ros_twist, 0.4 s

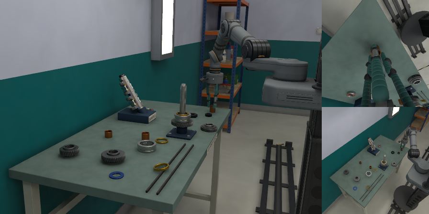R 454 -420 44, 0 0 -100, -100 -4 0, 33. Base. Camera 114 1466 516, 33 -91 -25, -94 -34 2

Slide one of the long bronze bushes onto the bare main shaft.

twist: {linear: {x: 0.011, y: 0.097, z: 0.128}, angular: {x: 0.00, y: 0.00, z: 0.00}}
gripper: {position: 0.023}
cmd_vel: {linear: {x: 0.000, y: 0.000}, angular: {z: 0.000}}
